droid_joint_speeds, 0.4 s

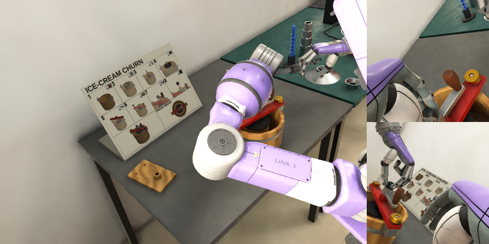R joints 65 73 0 132 -82 54 -171, 460 -171 991, 27 45 -85, 66 56 50, 32, tips 14 23 125, 24 70 125, 6 70 126, -10 40 66. L joints 149 41 -86 115 86 -70 43, 510 36 984, 4 -1 -100, -82 57 -4, 10, tips 15 -33 123, 23 -55 124, 6 -60 124, -10 -44 56. Torso joints 249. Base. Camera -19 678 1557, 66 -44 -61, -64 -76 -14

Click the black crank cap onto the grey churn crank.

[0.00, 0.00, 0.01, 0.00, 0.00, 0.00, 0.00, 0.66, 0.000, 0.000, 0.000, 0.000, 0.000, 0.000, 0.000, 0.000, 0.000, 0.000, 0.000, 0.000, 0.00, 0.00, 0.00, 0.01, 0.00, 0.00, 0.00, 0.83, -0.005, 0.068, 0.023, 0.007, -0.033, 0.010, 0.000, -0.037, 0.012, 0.000, 0.000, 0.000, 0.000, 0.000, 0.000, 0.000]
